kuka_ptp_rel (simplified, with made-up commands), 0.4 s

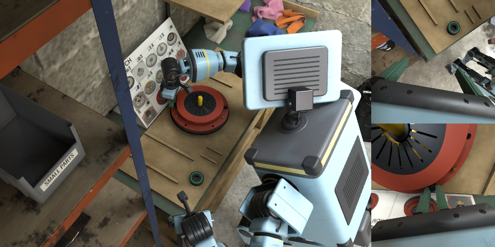R joints 134 -1 -97 46 -78 91 29, 642 -15 75, 0 0 -100, -30 95 0, 14. L joints 150 115 -79 138 119 -93 -15, 288 398 154, 33 -35 -88, -72 -70 0, 110. Torso joints 302. Base. Camera 89 724 1237, 31 -48 -82, -84 -55 0

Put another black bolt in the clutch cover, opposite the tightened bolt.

R: PTP_REL {A1 0.21, A2 0.16, A3 -0.29, A4 0.03, A5 0.33, A6 -0.05, A7 10.85}
R: GRIP(0.3)
